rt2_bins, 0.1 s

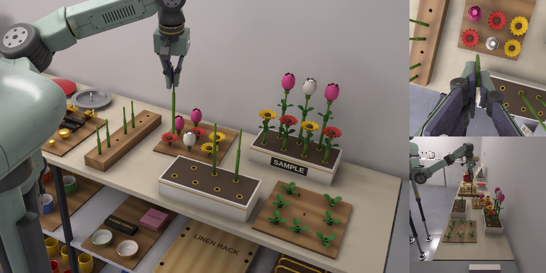R 732 -118 265, 14 3 -99, 20 -98 0, 4. Base. Camera -257 -557 799, 79 27 -55, 35 -94 4

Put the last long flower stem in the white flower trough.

0 115 113 127 128 128 128 255 128 128 128
